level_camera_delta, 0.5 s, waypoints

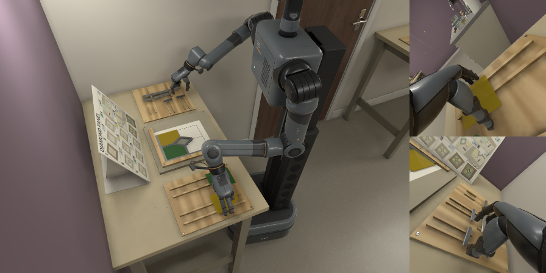R -137 1005 1290, -1 100 0, -96 -1 -26, 41, tips 17 7 124, 27 86 125, 6 44 75, -13 40 67. L 71 1042 615, 11 99 2, -38 3 93, 96, tips 17 10 122, 29 -103 124, 6 -104 125, -13 -40 66. Base. Camera 1061, 0 73 68, 100 0 0

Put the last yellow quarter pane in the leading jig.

R500500500500500500501t500500500i500500500m500500499r500500500 L500502500500500500489t500494501i499506500m500505500r500500500 B500500500
